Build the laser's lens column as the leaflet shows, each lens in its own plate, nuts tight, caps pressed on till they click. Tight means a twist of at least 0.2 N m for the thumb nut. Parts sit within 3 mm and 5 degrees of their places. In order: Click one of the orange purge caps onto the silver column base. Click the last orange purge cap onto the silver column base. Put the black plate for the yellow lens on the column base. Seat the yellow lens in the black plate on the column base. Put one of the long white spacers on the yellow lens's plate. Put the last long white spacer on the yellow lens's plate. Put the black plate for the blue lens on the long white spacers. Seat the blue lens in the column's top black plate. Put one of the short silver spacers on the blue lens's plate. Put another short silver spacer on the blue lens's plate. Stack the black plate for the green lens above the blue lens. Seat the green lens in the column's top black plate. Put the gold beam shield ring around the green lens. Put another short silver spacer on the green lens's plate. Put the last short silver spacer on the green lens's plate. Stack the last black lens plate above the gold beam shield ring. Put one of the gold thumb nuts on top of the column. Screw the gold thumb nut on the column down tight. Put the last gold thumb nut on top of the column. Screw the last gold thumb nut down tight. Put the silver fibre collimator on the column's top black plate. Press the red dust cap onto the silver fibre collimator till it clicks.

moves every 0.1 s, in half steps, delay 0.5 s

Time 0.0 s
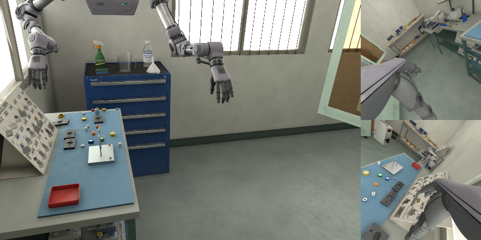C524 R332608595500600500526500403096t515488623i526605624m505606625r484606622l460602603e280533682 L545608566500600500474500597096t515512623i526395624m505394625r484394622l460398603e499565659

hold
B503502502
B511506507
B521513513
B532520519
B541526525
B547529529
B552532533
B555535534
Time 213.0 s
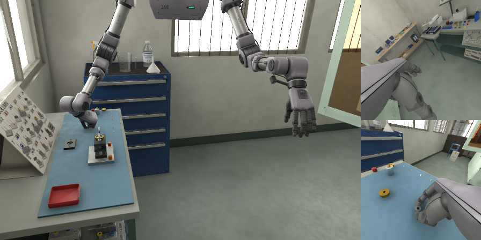C524 R378669601473591532585507552002t514533624i521555626m505544567r489540560l473538554e408571616 L605607486500600500499500600096t515512623i526395624m505394625r484394622l460398603e585564588

R505472485500538500500
R507474481500540500500
R508478479501540497500
R510478475501540497500
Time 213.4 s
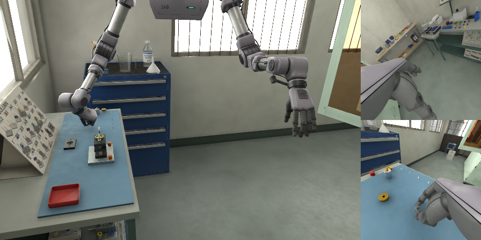C524 R379663601476591535590508543002t513533624i521555626m505544564r488541557l473539552e402568623 L605607486500600500499500600096t515512623i526395624m505394625r484394622l460398603e585564588

R512480474500538500500
R511480472500538500500
R512480474499538498500
R511480472499538498500
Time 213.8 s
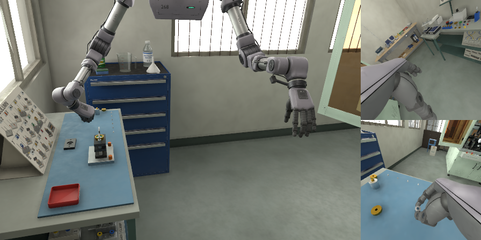C524 R380657597488590541599508512002t514533624i521555626m505545563r488542556l472539551e395564625 L605607486500600500499500600096t515512623i526395624m505394625r484394622l460398603e585564588

R510482475500540500500
R512482474500540500500
R512480474500538500500
R512480474499538498500
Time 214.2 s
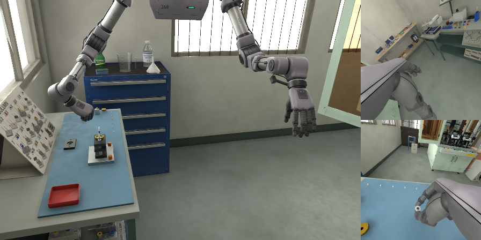C524 R383653592498590543599508488002t514533624i521555626m505545563r488542556l472539551e390561628 L605607486500600500499500600096t515512623i526395624m505394625r484394622l460398603e585564588

R512480474497538499500t505514496m500500499r500501500l500501500
R511482476498538501500
R513482475500538500500
R512482474499540498500
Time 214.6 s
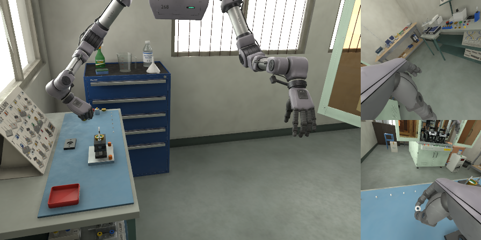C524 R386648586511590541590508458002t514533624i521555626m505545563r488542556l472539551e385556632 L605607486500600500499500600096t515512623i526395624m505394625r484394622l460398603e585564588

R512482474499540498500
R513484475500538500500
R515484474500538500500
R514484473499538498500
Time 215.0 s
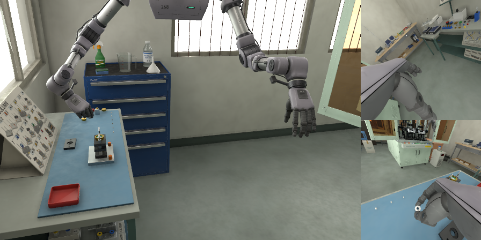C524 R389645581521591537578508437002t515533624i521555626m505545563r488543556l472540551e381551637 L605607486500600500499500600096t515512623i526395624m505394625r484394622l460398603e585564588

R512484474497538499500
R513486475498538501500
R514486477500538500500
R516488476500540500500
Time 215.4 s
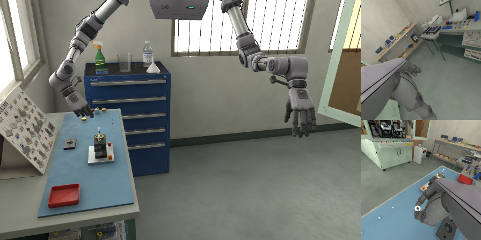C524 R392641575530590530557508418002t515533624i521555626m505545563r488543556l472540551e377546641 L605607486500600500499500600096t515512623i526395624m505394625r484394622l460398603e585564588

R513490475500540500500
R514490477498538501500
R514488477498538501500
R516488476500538500500
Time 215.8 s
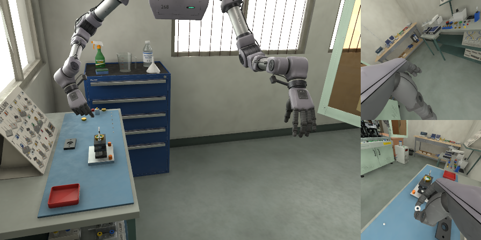C524 R395637568538590519529508405003t515533624i521555626m505545563r488543556l472540551e376543646 L605607486500600500499500600096t515512623i526395624m505394625r484394622l460398603e585564588

R516490476500538500500
R515490474498538501500
R516492476498540501500
R517492475500540500500
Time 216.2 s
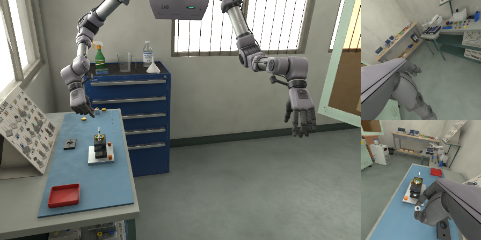C524 R398635564542591509505507400003t515533624i521555626m505545563r488543556l472540551e380545652 L605607486500600500499500600096t515512623i526395624m505394625r484394622l460398603e585564588

R517494475500540500500
R515492474500538500500
R516492473500538500500
R516492473498538501500
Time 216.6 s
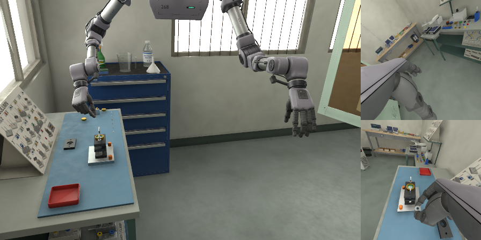C524 R401632557542591495473507404003t515533624i521555626m505545563r488543556l472540551e390552657 L605607486500600500499500600096t515512623i526395624m505394625r484394622l460398603e585564588

R517492475498540501500
R517492475501540502500
R516492473501538502500
R517494475500538500500
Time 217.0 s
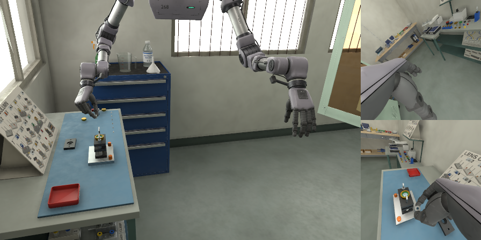C524 R404631552540590485451508413003t515533624i521555626m505545563r488543556l472540551e403560658 L605607486500600500499500600096t515512623i526395624m505394625r484394622l460398603e585564588

R517496478500538500500
R513500480500538500500
R511508484500538500500
R510514489500538500500
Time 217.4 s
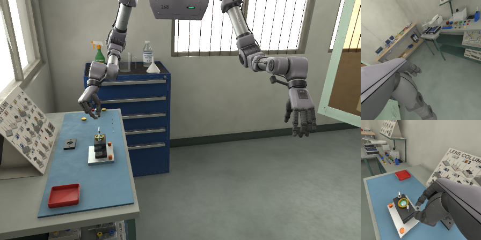C524 R407629546534591474428507431003t515533624i521555626m505545563r488543556l472540551e418568655 L605607486500600500499500600096t515512623i526395624m505394625r484394622l460398603e585564588

R509518492501536502500
R506522494501534502500
R503522498500526500500
R500518500
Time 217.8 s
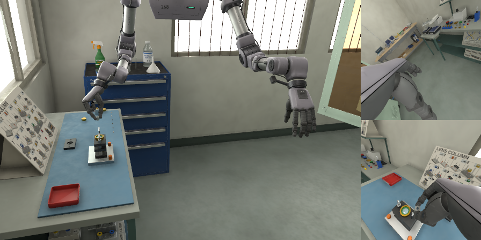C524 R410629541524590465410507457003t515533624i521555626m505545563r488543556l472540551e432574650 L605607486500600500499500600096t515512623i526395624m505394625r484394622l460398603e585564588

R498514501500504500500
R498506501
hold
hold
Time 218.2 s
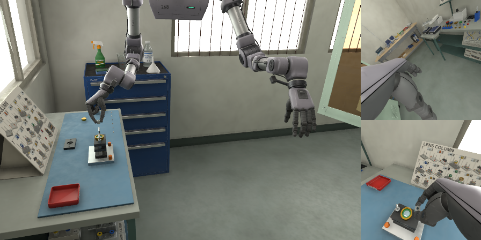C524 R411632540516591461403507478003t515533624i521555626m505545563r488543556l472540551e441576644 L605607486500600500499500600096t515512623i526395624m505394625r484394622l460398603e585564588

hold
hold
R500502500
R500504500501500502500
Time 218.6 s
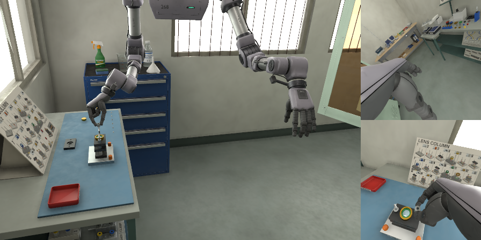C524 R411635540514590460402507481003t515533624i521555626m505545563r488543556l472540551e441576644 L605607486500600500499500600096t515512623i526395624m505394625r484394622l460398603e585564588

R501506502
R501508502
R500510500
R499510498
R500506500
hold
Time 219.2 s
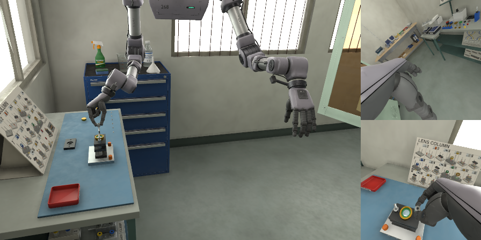C524 R411635540514591460402507481003t515533624i521555626m505545563r488543556l472540551e442576643 L605607486500600500499500600096t515512623i526395624m505394625r484394622l460398603e585564588

hold
hold
R500520500
R500540500
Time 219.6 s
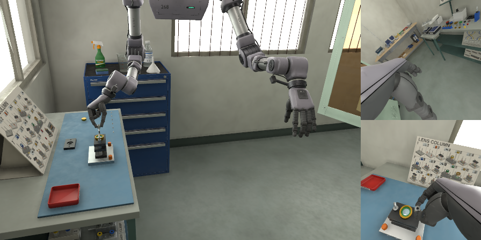C524 R411637540514591460402507481003t515533624i521555626m505545563r488543556l472540551e441576643 L605607486500600500499500600096t515512623i526395624m505394625r484394622l460398603e585564588

R500546500
R500540500
R500522500
R500508500
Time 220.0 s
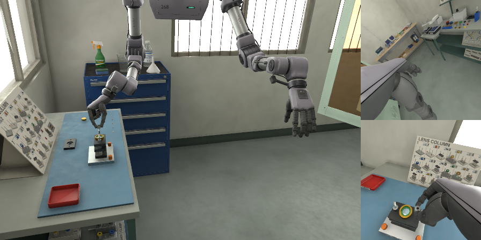C524 R411639540514591461402507481003t515533624i521555626m505545563r488543556l472540551e441576643 L605607486500600500499500600096t515512623i526395624m505394625r484394622l460398603e585564588

hold
hold
Rt501507498i499493497
Rt499500500i500499500
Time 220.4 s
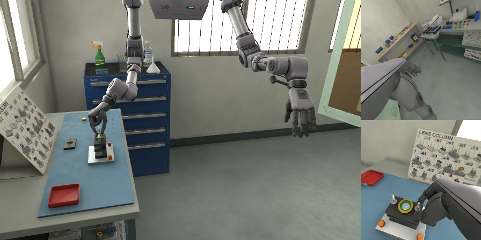C524 R411647540514591461402507481003t515533624i521555626m505545563r488543556l472540551e441577640 L605607486500600500499500600096t515512623i526395624m505394625r484394622l460398603e585564588

Rt500499500i500501500
hold
Rt501499500i500501500
hold
Rt500495500i500505500m500500501
Rt500491500i501511499m500499505r500498505l500498504
Rt500488500i501513500m500498507r500499505l501497505
Rt500489500i501513500m500498508r500499505l501498506
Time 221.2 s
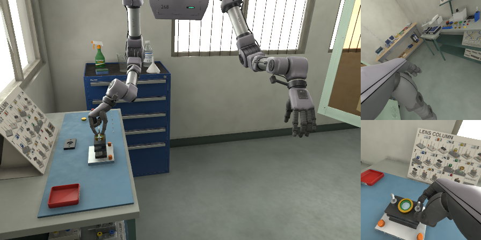C524 R411647540514591460402507481006t515531624i521557626m505545563r488543556l472540551e441577641 L605607486500600500499500600096t515512623i526395624m505394625r484394622l460398603e585564588

Rm500500506r500499505l500499505
Rt500498500m500501504r500499505
Rt500501500m500501503r500499504
Rt500502500l500500501
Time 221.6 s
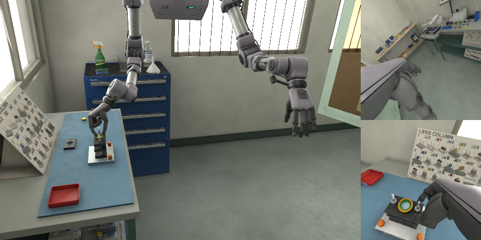C524 R411647540514591460402507481020t515521624i522568626m505543568r488541560l473538555e441577641 L605607486500600500499500600096t515512623i526395624m505394625r484394622l460398603e585564588

R500478500
R500438500
R484426505506500501500
R460452516516502507500
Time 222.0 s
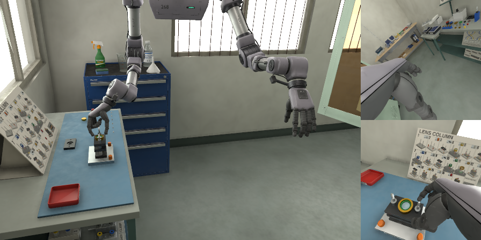C524 R411647540514591460402507481027t515517624i523574626m505543573r489540565l473538559e441577641 L605607486500600500499500600096t515512623i526395624m505394625r484394622l460398603e585564588

R435494524522504510500
R421532528522504510500
R416554531521504508500
R412562534523504507500
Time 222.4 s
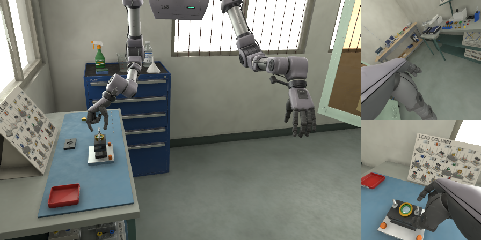C524 R410637540514591461402507481026t515518624i523574626m505544574r489540566l473538559e441576643 L606607486500600500499500600096t515512623i526395624m505394625r484394622l460398603e585564588

R412562534524504508500
R414558533525504510500
R420556531524504508500
R433546525519504507500
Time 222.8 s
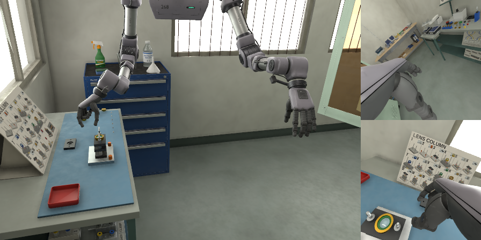C524 R392643548506597478401503485026t515518624i523574626m505544574r489540566l473538559e429575641 L605607486500600500499500600096t515512623i526395624m505394625r484394622l460398603e585564588

R454532517513502506500
R479514508
hold
hold
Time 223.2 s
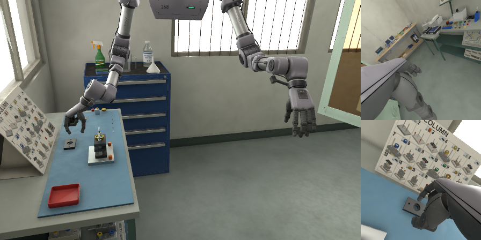C524 R376654554501600493401500487026t515518624i523574626m505544574r489540566l473538559e419575634 L605607486500600500499500600096t515512623i526395624m505394625r484394622l460398603e585564588

hold
hold
R501510497t500497500i500503500
R501522494t500493500i501507500
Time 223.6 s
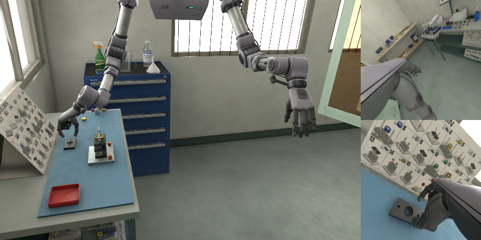C524 R370659557498600499401498488026t515518624i523574626m505544574r489540566l473538559e417574630 L605607486500600500499500600096t515512623i526395624m505394625r484394622l460398603e585564588

R504526491t500490500i501510500
R502526492500502500500t500491500i501509500
R501532494
R501534494
R501524497
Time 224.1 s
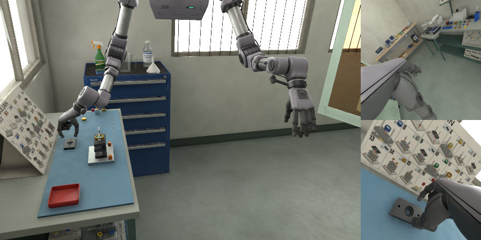C524 R370661556498600499401498488032t515514624i523579626m505544574r489540566l473538559e418575629 L605607486500600500499500600096t515512623i526395624m505394625r484394622l460398603e585564588

R500508500
hold
hold
Rt500503500i500499500
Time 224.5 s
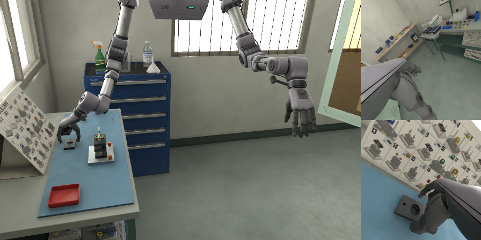C524 R370667555499600499401498489042t515507624i524586626m505544574r489540566l473538559e420576622 L605607486500600500499500600096t515512623i526395624m505394625r484394622l460398603e585564588

Rt500506500i499496500
hold
Ri499496500
Rt500503500i499495500
Rt500502500
Rt500502500i499495500
